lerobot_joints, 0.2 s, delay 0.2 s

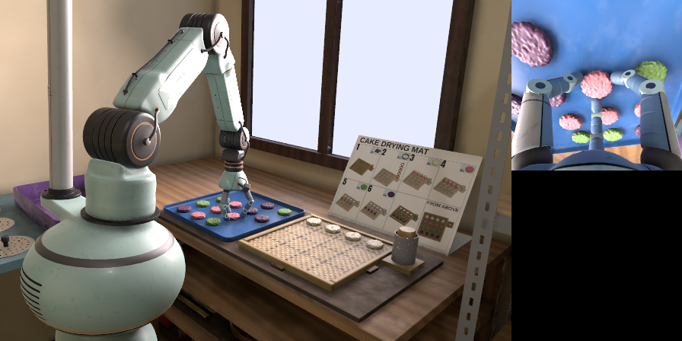R joints -19 44 108 -3 24 -113, 439 163 832, -1 1 -100, -71 71 1, 46, tips 0 -31 146, 27 16 146, -27 15 146. Torso joints 315. Base. Camera -440 -858 1349, 67 70 -26, 73 -69 2
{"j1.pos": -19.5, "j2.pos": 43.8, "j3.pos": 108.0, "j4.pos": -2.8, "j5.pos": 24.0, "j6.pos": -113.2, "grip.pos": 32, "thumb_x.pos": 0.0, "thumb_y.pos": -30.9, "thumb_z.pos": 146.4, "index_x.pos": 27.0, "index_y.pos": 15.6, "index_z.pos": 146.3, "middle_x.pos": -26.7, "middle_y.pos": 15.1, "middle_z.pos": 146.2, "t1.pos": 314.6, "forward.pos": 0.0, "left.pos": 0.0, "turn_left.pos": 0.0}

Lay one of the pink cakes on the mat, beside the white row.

{"j1.pos": -19.6, "j2.pos": 40.3, "j3.pos": 108.8, "j4.pos": -2.5, "j5.pos": 26.7, "j6.pos": -113.4, "grip.pos": 22, "thumb_x.pos": 0.0, "thumb_y.pos": -22.4, "thumb_z.pos": 143.9, "index_x.pos": 15.7, "index_y.pos": 9.2, "index_z.pos": 142.0, "middle_x.pos": -15.1, "middle_y.pos": 8.8, "middle_z.pos": 142.0, "t1.pos": 314.6, "forward.pos": -0.1, "left.pos": 0.0, "turn_left.pos": 0.0}
